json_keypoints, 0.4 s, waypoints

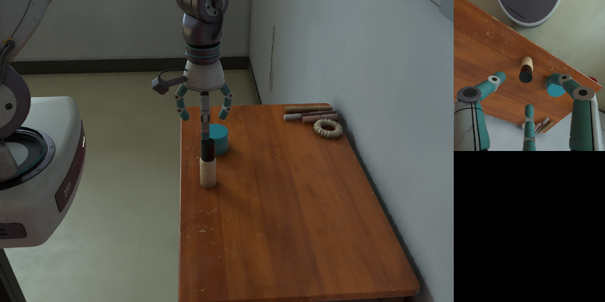R 345 206 169, 0 0 -100, 0 100 0, 70, tips 0 -45 123, 34 20 123, -34 20 123. Camera 329 -499 627, 7 80 -60, 100 -7 1
{"arm": {"points": [345.6, 206.2, 288.7, 345.0, 160.8, 168.9, 345.0, 250.6, 168.4], "thumb": [0.0, -45.1, 123.3], "index": [34.5, 19.9, 123.2], "middle": [-34.5, 19.9, 123.2]}}

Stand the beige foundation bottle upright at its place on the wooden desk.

{"arm": {"points": [352.2, 204.0, 265.9, 352.2, 151.4, 146.0, 352.3, 256.4, 145.9], "thumb": [0.0, -49.2, 123.1], "index": [42.6, 24.7, 123.5], "middle": [-42.6, 24.7, 123.5]}}
